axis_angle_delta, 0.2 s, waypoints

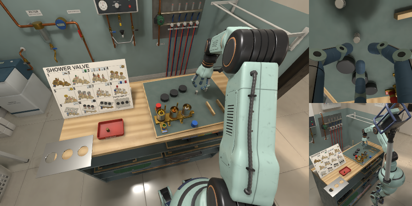R 526 -262 101, -1 1 -100, -68 73 1, 30, tips 0 -23 147, 20 11 147, -20 11 147. Base. Head -17 52. Camera 44 187 669, 59 -18 -78, -30 -96 0

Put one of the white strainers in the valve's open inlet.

position: 0.0 0.0 -2.7; rotation: -0.76 -0.56 -0.33 0.6; gripper: 3.0; thumb: 0.0 0.0 0.0; index: 0.0 0.0 0.0; middle: 0.0 0.0 0.0
base: 0.0 0.0 0.0
